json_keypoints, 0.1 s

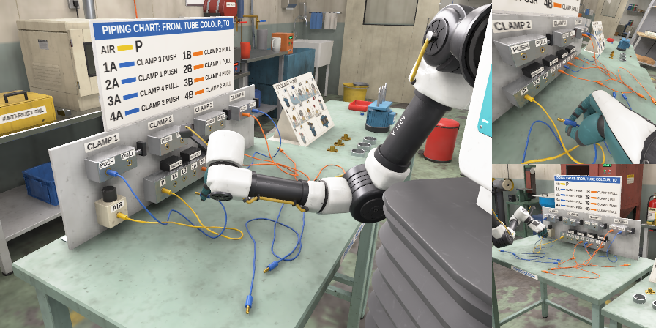R 418 -467 96, 41 -23 -88, -50 -86 -1, 1, tips 16 36 124, 16 58 125, 6 45 63, -10 42 56, -22 42 51. Base. Camera 434 385 528, -12 -92 -38, -99 13 1
{"arm": {"points": [369.3, -439.0, 202.1, 423.1, -457.8, 96.0, 412.8, -475.5, 95.8], "thumb": [16.0, 36.1, 124.3], "index": [16.3, 58.3, 125.5], "middle": [6.2, 44.9, 62.6], "ring": [-9.8, 42.2, 56.3], "little": [-21.8, 42.0, 50.7]}, "base": [0.0, 0.0, 0.000]}

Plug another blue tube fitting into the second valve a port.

{"arm": {"points": [366.4, -459.5, 199.7, 417.0, -485.9, 93.7, 404.7, -501.7, 93.6], "thumb": [17.2, 47.9, 120.3], "index": [17.8, 47.4, 121.5], "middle": [6.1, 44.9, 62.5], "ring": [-10.0, 41.5, 56.9], "little": [-21.1, 41.2, 51.2]}, "base": [0.0, -0.1, 0.000]}
